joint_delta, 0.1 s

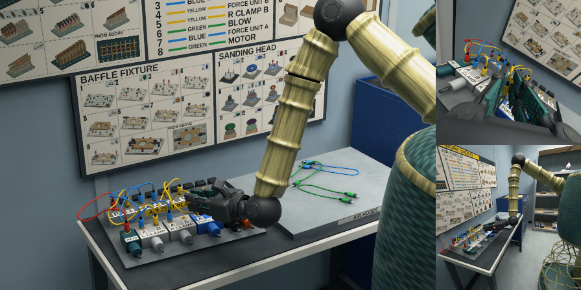R joints 125 -5 29 120 16 74 149, 763 70 125, 96 17 -23, 20 -97 14, 13. Torso joints 535. Base. Camera -415 921 931, 72 -57 -41, -63 -78 -2

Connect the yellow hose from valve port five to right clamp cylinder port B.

R454492519483516606521494 B500500500
